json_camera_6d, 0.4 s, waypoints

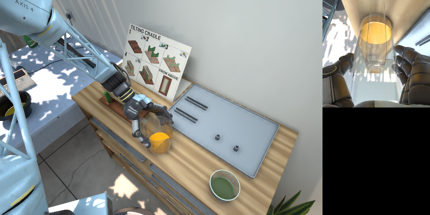R -17 96 751, 60 75 28, 58 -65 49, 109, tips 0 -71 176, 30 56 178, 0 62 178, -30 59 178. Base. Camera 756, -4 -63 -78
{"arm": {"position": [-0.017, 0.096, 0.751], "rotation": [-0.549, 0.135, 0.825, 0.580, -0.649, 0.492], "gripper": 0.109, "thumb": [0.000, -0.071, 0.176], "index": [0.030, 0.056, 0.178], "middle": [0.000, 0.062, 0.178], "ring": [-0.030, 0.059, 0.178]}, "base": [0.000, 0.000, 0.000]}

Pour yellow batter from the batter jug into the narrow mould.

{"arm": {"position": [-0.017, 0.096, 0.752], "rotation": [-0.551, 0.137, 0.823, 0.579, -0.647, 0.495], "gripper": 0.096, "thumb": [0.000, -0.068, 0.176], "index": [0.030, 0.055, 0.178], "middle": [0.000, 0.061, 0.178], "ring": [-0.030, 0.058, 0.178]}, "base": [0.000, 0.000, 0.000]}
